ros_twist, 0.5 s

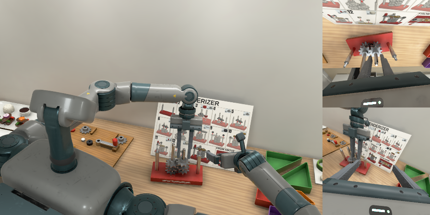R 608 -274 228, 65 53 -54, 63 -78 0, 128. L 623 -92 126, -31 -14 -94, 40 -91 0, 31. Base. Camera -460 -565 1169, 73 39 -57, 49 -87 2

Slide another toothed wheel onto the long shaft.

right_twist: {linear: {x: 0.000, y: 0.000, z: 0.000}, angular: {x: 0.00, y: 0.00, z: 0.00}}
right_gripper: {position: 0.128}
left_twist: {linear: {x: 0.003, y: 0.017, z: 0.153}, angular: {x: 0.00, y: 0.00, z: 0.05}}
left_gripper: {position: 0.031}
cmd_vel: {linear: {x: 0.000, y: 0.000}, angular: {z: 0.000}}
